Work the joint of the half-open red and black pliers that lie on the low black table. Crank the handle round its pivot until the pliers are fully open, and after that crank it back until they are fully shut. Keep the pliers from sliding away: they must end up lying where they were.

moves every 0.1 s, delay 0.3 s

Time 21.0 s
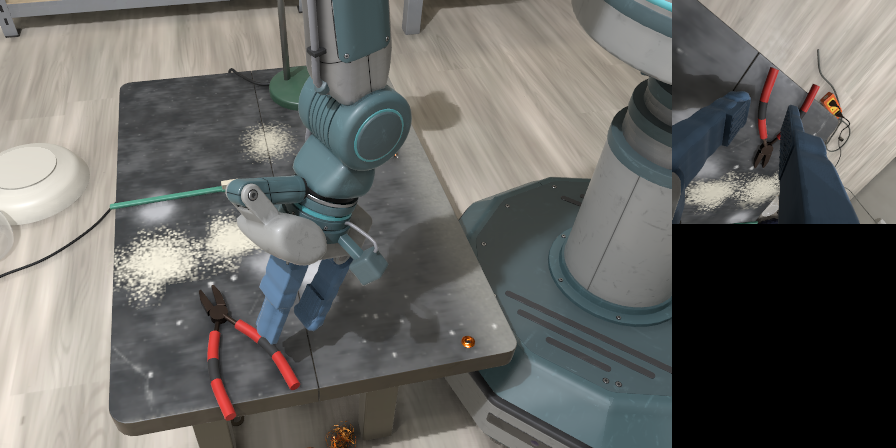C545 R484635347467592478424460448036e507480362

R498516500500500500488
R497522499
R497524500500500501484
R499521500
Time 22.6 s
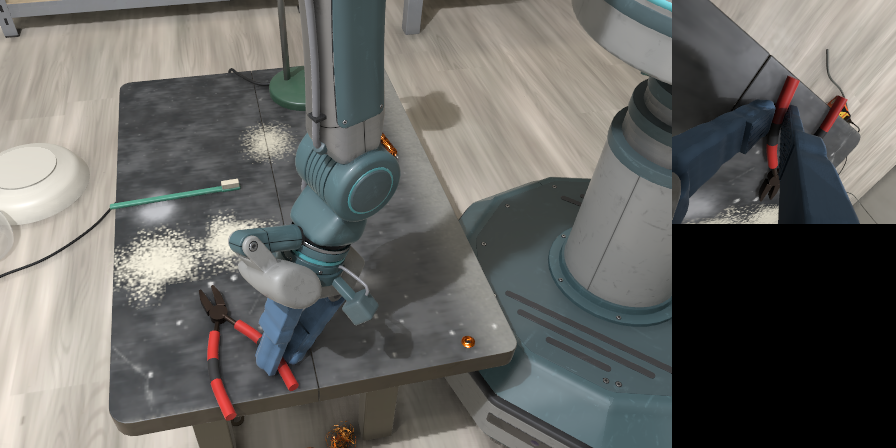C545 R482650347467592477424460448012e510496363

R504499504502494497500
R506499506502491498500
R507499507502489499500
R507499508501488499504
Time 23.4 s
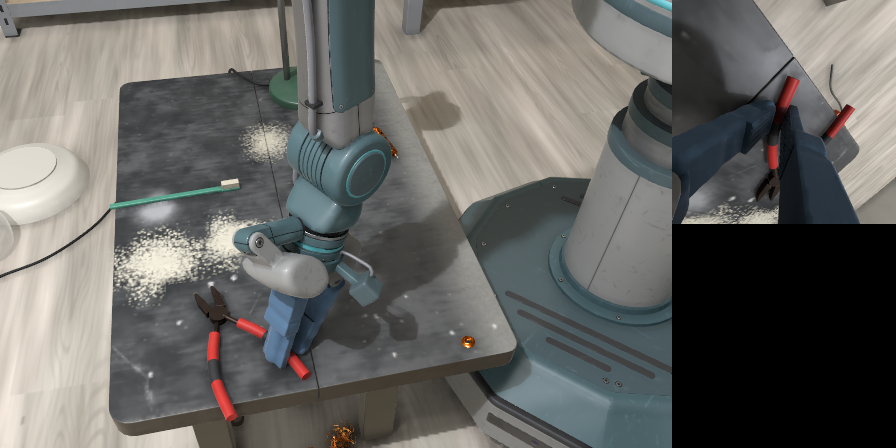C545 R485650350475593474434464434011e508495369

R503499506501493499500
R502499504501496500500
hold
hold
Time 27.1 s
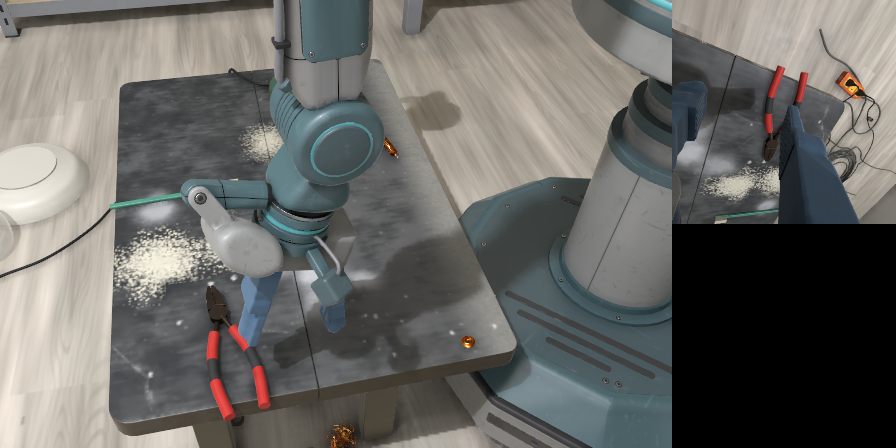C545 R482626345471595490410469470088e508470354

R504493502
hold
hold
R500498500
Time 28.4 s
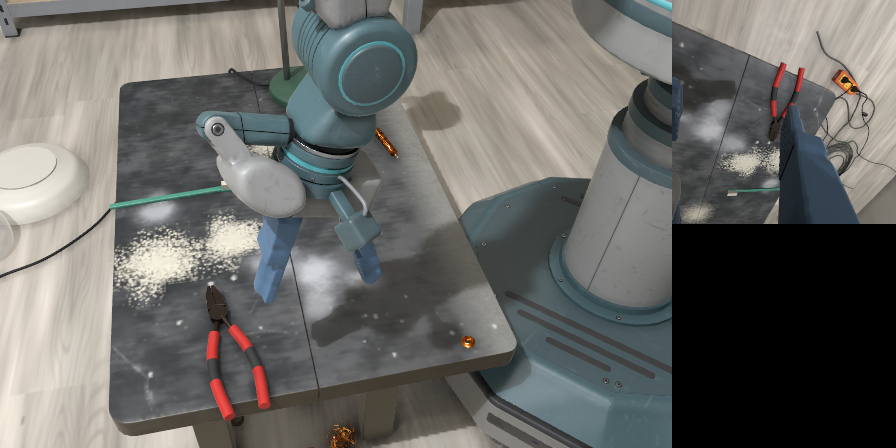C545 R485616346471595490410469470090e508460354

hold
hold
hold
hold
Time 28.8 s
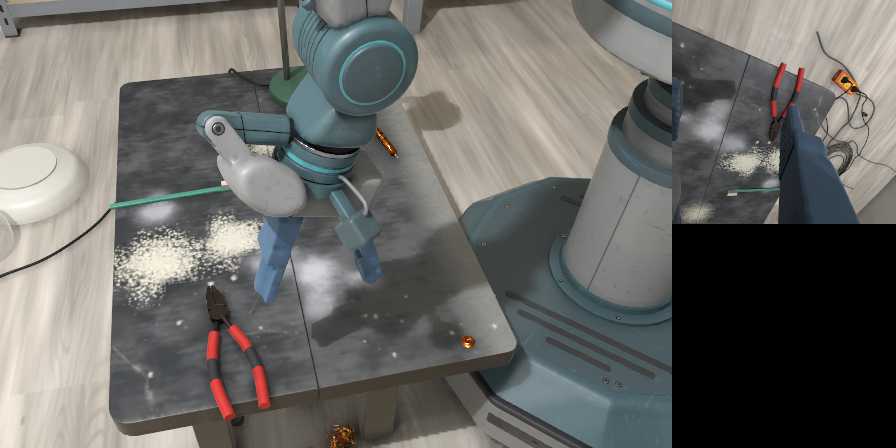C545 R485616346471595490410469470090e508460354

done
